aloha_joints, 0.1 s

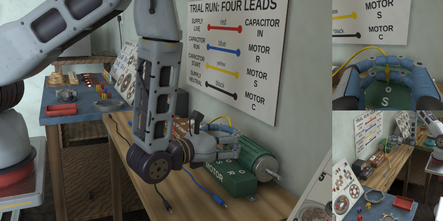R joints 27 52 134 138 95 -94, 854 -100 113, 97 25 0, 25 -97 0, 0, tips 18 -7 130, 18 4 130, -18 10 129, -18 -10 130. Torso joints 380. Base. Camera 448 -727 404, 32 90 -29, 94 -34 0
[0.474, 0.903, 2.346, 2.409, 1.650, -1.641, 0.00, 0.018, -0.007, 0.130, 0.018, 0.004, 0.130, -0.018, 0.010, 0.129, -0.018, -0.010, 0.130, 0.380, 0.000, 0.000, 0.000]

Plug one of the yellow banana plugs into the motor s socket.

[0.478, 0.909, 2.345, 2.405, 1.654, -1.645, 0.00, 0.018, 0.013, 0.113, 0.018, -0.024, 0.103, -0.018, -0.018, 0.106, -0.018, 0.019, 0.107, 0.380, 0.000, 0.000, 0.000]
